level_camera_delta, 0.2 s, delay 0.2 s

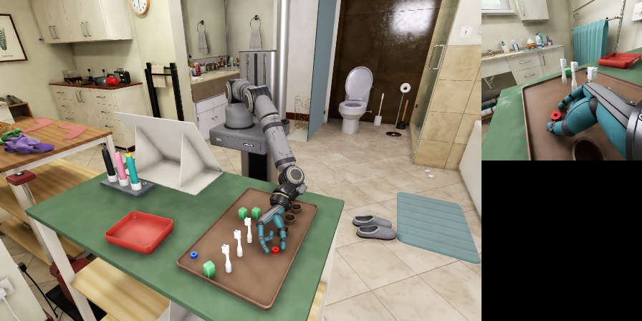R 70 491 491, 17 61 -77, -98 0 -22, 19, tips 13 17 105, 12 61 106, 5 36 62. Base. Camera 507, -2 43 90, 100 4 0

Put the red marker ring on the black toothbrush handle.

R501502500500500500492t500506500i500493500m500500500
